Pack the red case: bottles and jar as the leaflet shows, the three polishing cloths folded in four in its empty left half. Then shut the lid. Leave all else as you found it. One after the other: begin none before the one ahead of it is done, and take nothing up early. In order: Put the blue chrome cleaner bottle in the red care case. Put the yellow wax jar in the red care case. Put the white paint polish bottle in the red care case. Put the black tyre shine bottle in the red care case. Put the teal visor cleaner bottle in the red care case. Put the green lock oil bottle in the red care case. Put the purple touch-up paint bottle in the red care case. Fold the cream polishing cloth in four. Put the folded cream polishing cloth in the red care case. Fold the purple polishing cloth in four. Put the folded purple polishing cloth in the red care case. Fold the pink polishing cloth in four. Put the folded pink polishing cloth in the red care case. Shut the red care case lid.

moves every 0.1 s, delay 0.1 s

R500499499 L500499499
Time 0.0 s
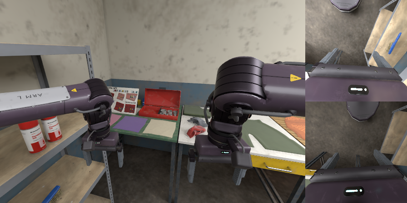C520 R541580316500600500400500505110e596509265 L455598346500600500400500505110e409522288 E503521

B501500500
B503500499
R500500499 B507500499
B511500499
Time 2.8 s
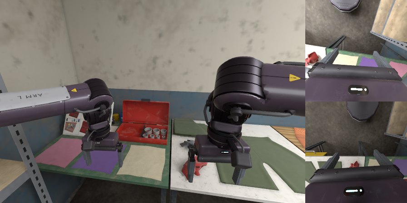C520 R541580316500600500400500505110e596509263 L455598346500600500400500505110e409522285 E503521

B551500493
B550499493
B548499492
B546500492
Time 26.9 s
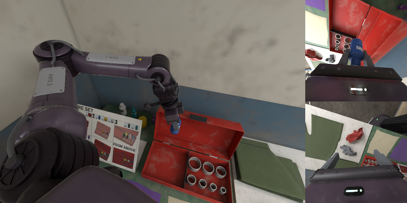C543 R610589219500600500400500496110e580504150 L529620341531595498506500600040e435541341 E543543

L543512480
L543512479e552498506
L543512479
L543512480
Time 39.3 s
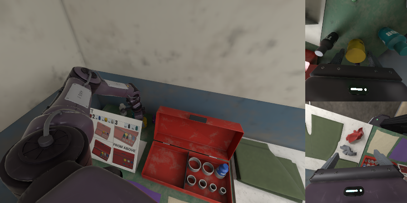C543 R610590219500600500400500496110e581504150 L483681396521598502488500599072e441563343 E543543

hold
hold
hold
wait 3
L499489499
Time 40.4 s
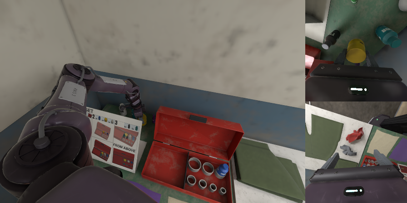C543 R609590219500600500400500496110e581504150 L483672396521598503488500599057e436559341 E543543

L500451496500500500500
L500451495
L500451493
L502452491
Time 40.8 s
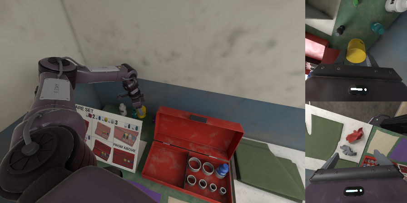C543 R610590219500600500400500496110e581504150 L482651395521598503488499599057e427552338 E543543

L503453488
L506456483
L509459477
L512462472
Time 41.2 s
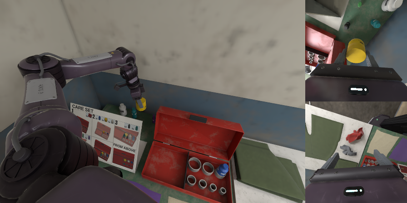C543 R610590219500600500400500496110e581504150 L484631390521598503488500599057e420549334 E543543

L514466469
L517474467
L520482464
L524491462e504494501
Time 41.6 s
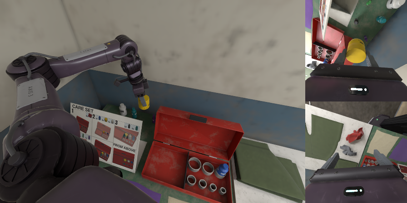C543 R610590219500600500400500496110e581504150 L490617378521598503488499599057e417549332 E543543

L527498461500500500500
L528501460
L527504460
L529507463
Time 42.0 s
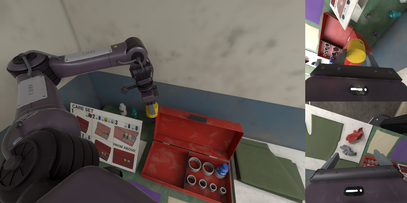C543 R610590219500600500400500496110e581504150 L501615361520598503488499599057e419547333 E543543

L531510467
L534515473e529490515
L536519477e536491516
L537520479
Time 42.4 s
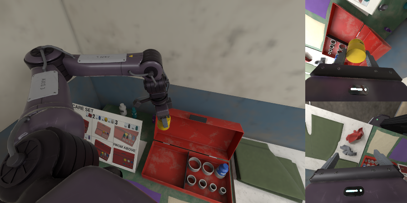C543 R610590219500600500400500496110e581504150 L515620347520598503488499599057e429543339 E543543

L537521479
L537521480
L537520480
L536520479
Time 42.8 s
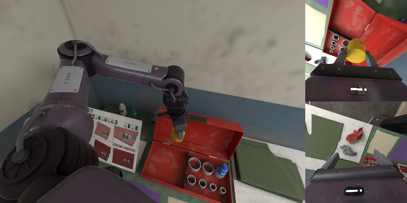C543 R609590219500600500400500496110e580504150 L532630338520598503488499599057e447543345 E543543

L536521480e545506503
L533524482e543508500
L528527484e538514498
L520533489e531518497
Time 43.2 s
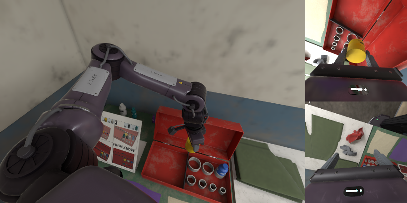C543 R609590219500600500400500496110e580504150 L548640330520598503488499599057e467546346 E543543

L512539494e522521496
L507544497e518523496
L504544498e515525495
L502536499e512521495
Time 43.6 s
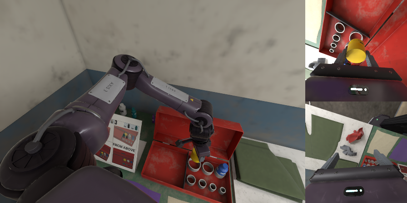C543 R609590219500600500400500496110e580504150 L555657326520598503488499599057e478555345 E543543

L501525499e508515496
L500513500e504507498
hold
hold
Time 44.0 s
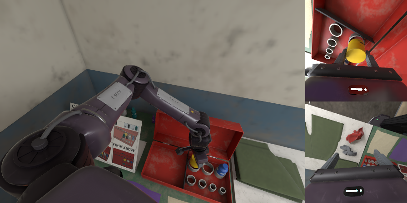C543 R609590219500600500400500496110e580504150 L557670326520598503488499599057e482562343 E543543

hold
hold
hold
L497499501
hold
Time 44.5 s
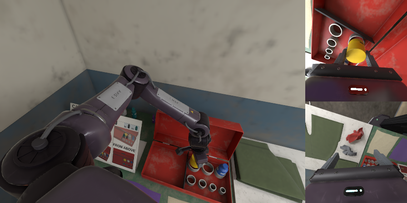C543 R609590219500600500400500496110e580504150 L557670326520598503488499599057e482562343 E543543

hold
hold
L499501500
L500503499
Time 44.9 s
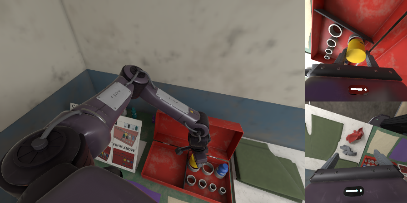C543 R609590219500600500400500496110e580504150 L556670326520598503488499599057e482562343 E543543

L499504499499500499500
L499504500
L499504500
L499504499
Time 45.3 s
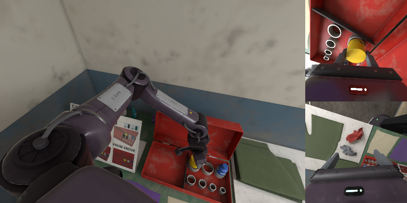C543 R609590219500600500400500496110e580504150 L556672326521598502488500599057e481563343 E543543

L499504500
L499505500
L498505500
L498504500
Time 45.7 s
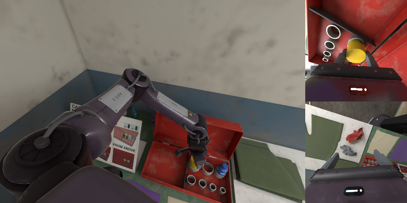C543 R609590219500600500400500496110e580504150 L556675326521598502488500599057e482565343 E543543

L499504500
L499504499
L499504499
L499504500
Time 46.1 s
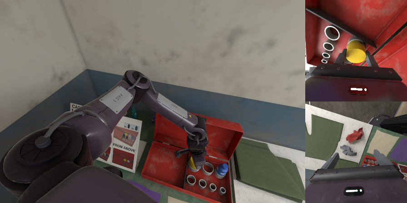C543 R609590219500600500400500496110e580504150 L557677326521598502488500599057e482566342 E543543

L498505500
L498504499
L499504499
L499504500
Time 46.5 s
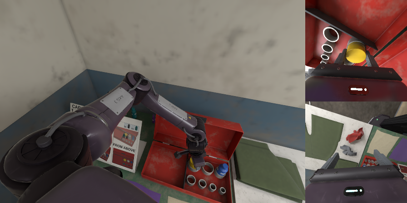C543 R609590219500600500400500496110e580504150 L556679326521598502488500599057e483568342 E543543

L499503500
L499499500
hold
hold
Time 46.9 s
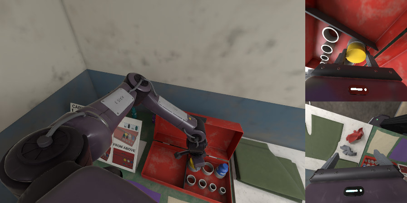C543 R609590219500600500400500496110e580504150 L557680326521598502488500599057e483569342 E543543

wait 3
L498499500500500500514
L498499500500500500509
hold
hold
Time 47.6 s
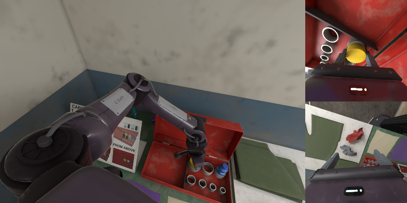C543 R609590219500600500400500496110e580504150 L556680326521598502488500599057e483569342 E543543

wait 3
L499500500
hold
hold
L496489499
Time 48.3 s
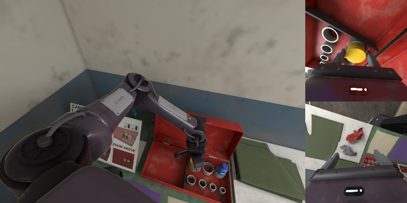C543 R609590219500600500400500496110e580504150 L556680326521598502488500599066e483569342 E543543

L494477499
L491465501
L487457502500499500500
L483455505500497500500e478473508
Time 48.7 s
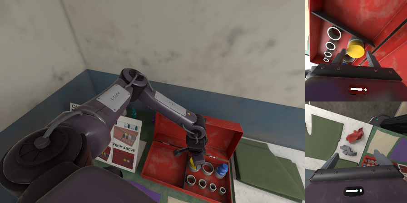C543 R609590219500600500400500496110e580504150 L555674326521598502488500599066e479564344 E543543

L481456508500495499500
L479457510500494500500
L478458511500494500500
L475461514500493499500
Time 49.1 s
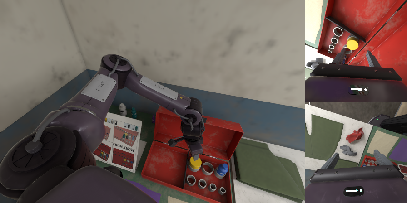C543 R609590219500600500400500496110e580504150 L548654329522597504482500598066e467553347 E543543

L471466516500492499500
L467472519500491500500e463489496
L464476522501490499500e461491493
L463478523501490499500e457495490
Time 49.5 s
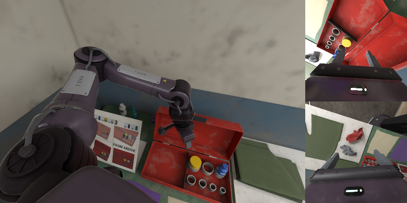C543 R609590219500600500400500496110e580504150 L535637336522597507469500595066e450548346 E543543

L462479523500490499500e459499487
L462479523500490499500e458501484
L462479523501490499500e463503483
L462480523501489499500e464505481
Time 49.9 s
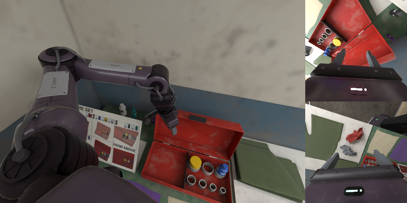C543 R610590219500600500400500496110e580504150 L518626347523597511455500589066e430546340 E543543

L462481524501489499500
L462484525501489500500
L463488527501489500500
L463494531501488500500
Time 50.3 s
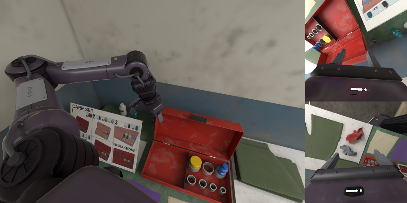C543 R610590219500600500400500496110e581504150 L502619358522596516441500580066e415549331 E543543

L463499533501488500500
L464501533501488499500
L464502533501487499500
L464502533501487500500
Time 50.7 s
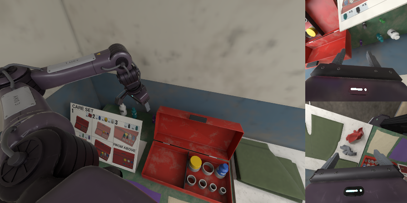C543 R610590219500600500400500496110e581504150 L486618372520596521427500568066e407553324 E543543

L464502533501487500500
L464501532501487500500
L464502532501487500500
L465505532501488500500
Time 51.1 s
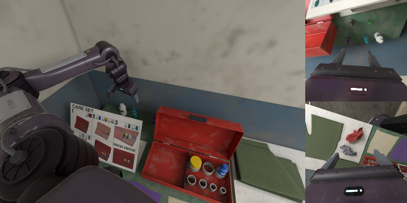C543 R610590219500600500400500496110e581504150 L470619387516595525415500553066e405554321 E543543

L466509530501488500500
L468516527501489500500
L470524523501490500500
L472529521501491500500
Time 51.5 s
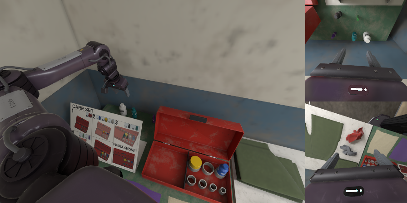C543 R610590219500600500400500496110e581504150 L455624401511595528407500536066e405553321 E543543

L474532519501491500500
L481536518501493500500
L489539516500496500500
L496542515500498500500
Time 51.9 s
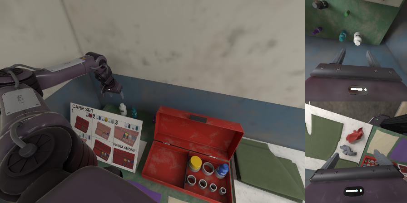C543 R610590219500600500400500496110e581504150 L444638410508595530403500524066e409553324 E543543

L501543513e525501522
L503536509501500500500e523501519
L504524506e518504513
L503512502
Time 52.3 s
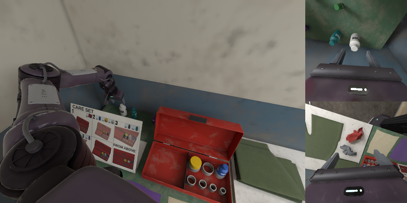C543 R610591219500600500400500496110e581504150 L442657417507595530402500522066e418554332 E543543

hold
hold
hold
hold
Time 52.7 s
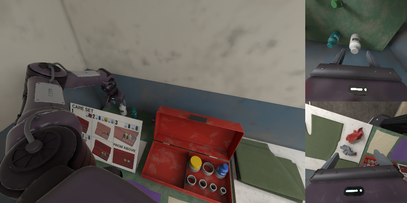C543 R610590219500600500400500496110e581504150 L443660418507595530402500522066e420555334 E543543

hold
hold
L500499498
L501498497
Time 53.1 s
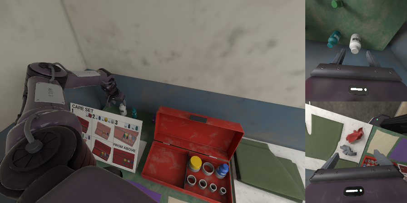C543 R610590219500600500400500496110e581504150 L443660418507595530402500522066e420555334 E543543

hold
hold
hold
L501503500500500500503
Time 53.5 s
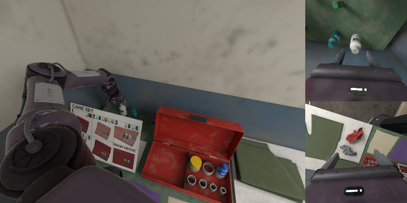C543 R610590219500600500400500496110e581504150 L443660417507595530402500522066e420555334 E543543

L502509501500500500497
L503515503
L503518505500500500496
L503520505500500500506
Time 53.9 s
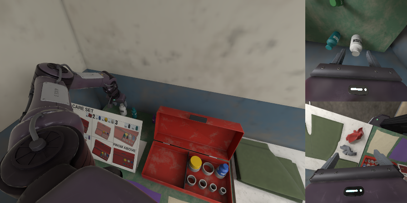C543 R610590219500600500400500496110e581504150 L444665419507595530402500522066e424556336 E543543

L503520505
L502519505
L501518505
L501515504
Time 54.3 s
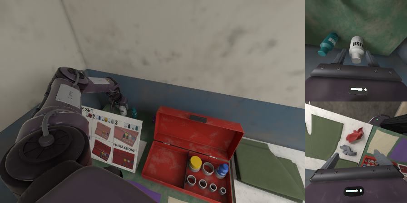C543 R610590219500600500400500496110e581504150 L445674422507595530402500522062e431562339 E543543

L501511502
hold
L500500499
hold
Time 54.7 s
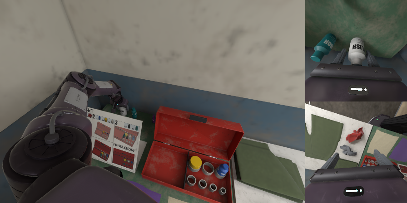C543 R610590219500600500400500496110e581504150 L445679423507595530403500522062e436567340 E543543

hold
L500498498501500500473
hold
L500499499500500500500
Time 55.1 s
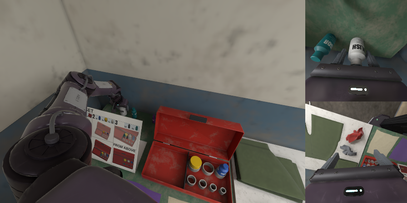C543 R610590219500600500400500496110e581504150 L445679423507595530402500522062e436567340 E543543

hold
L501499498
hold
hold
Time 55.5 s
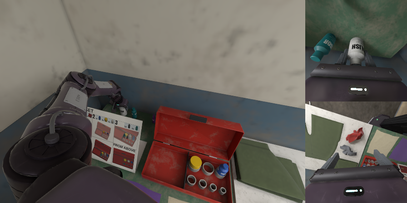C543 R610590219500600500400500496110e581504150 L445679423507595530402500522047e436567341 E543543

hold
L500488498
L500476497
L499463496
L500453493
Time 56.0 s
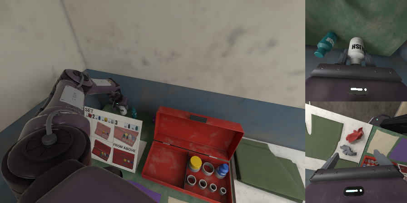C543 R610590219500600500400500496110e581504150 L445674423507595530402500522047e433563339 E543543

L501450488
L503452483
L504454481
L506455479500501501500
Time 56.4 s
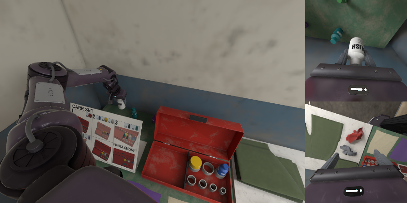C543 R610590219500600500400500496110e581504150 L446654419507595530402500522047e420554333 E543543

L510457477499503501500
L515460475499506500500
L522464474500510500500
L527467472500513500500
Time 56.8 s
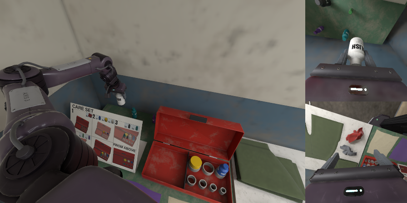C543 R610590219500600500400500496110e581504150 L450636409508595530404500527047e410553325 E543543

L530468472500515500500
L531469472500515500500
L531470471499515500500
L531472470499515500500
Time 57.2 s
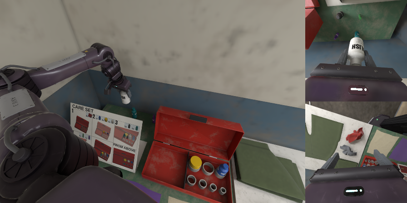C543 R610590219500600500400500496110e581504150 L463622398514595528411499547047e406553322 E543543

L532478469500515500500
L533485466500514500500
L534492464499513500500
L535497463499512499500
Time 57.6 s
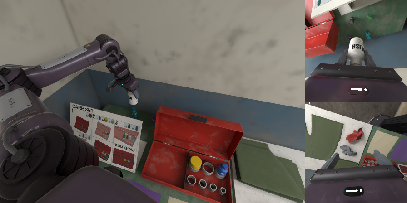C543 R610590219500600500400500496110e581504150 L477613384519595524424499565047e407553322 E543543

L535500463500512499500
L535500463500512500500
L535500463500512500500
L535500463500512500500
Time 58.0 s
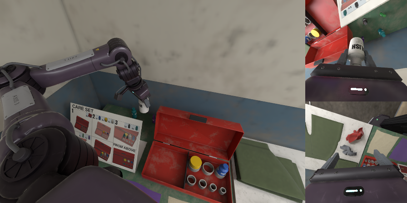C543 R610590219500600500400500496110e581504150 L490613371523595520435499576047e409551326 E543543

Re501499501 L535501464500513500500e518491515
L535503466499512500500e522488517
L537505470500510499500e527487518
L539510473500510499500e534491520
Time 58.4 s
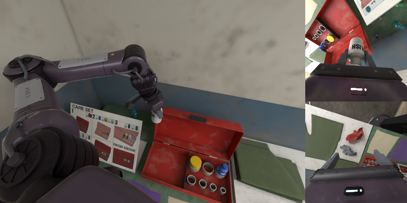C543 R610590219500600500400500496110e581504150 L508614354527595515453499588047e417548332 E543543

L541512477500510500500e539492521
L541514478499509500500e543492519
L542513479500508499500
L541513478500509499500
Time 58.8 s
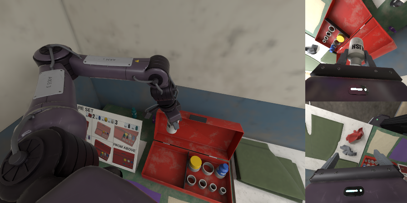C543 R610590219500600500400500496110e581504150 L526619343528595510466500594047e434544341 E543543

L541513478500509500500
L541513478500509500500
L541514479500509499500
L541514479500509499500
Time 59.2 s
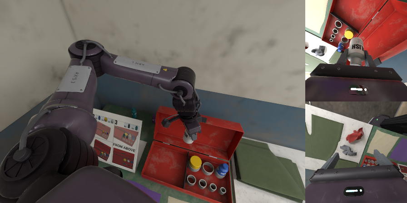C543 R609590219500600500400500496110e580504150 L545626334529595506479500598047e454543346 E543543

L540514479500508499500
L538516480501508499500
L532522484500507499500
L524529488500505500500
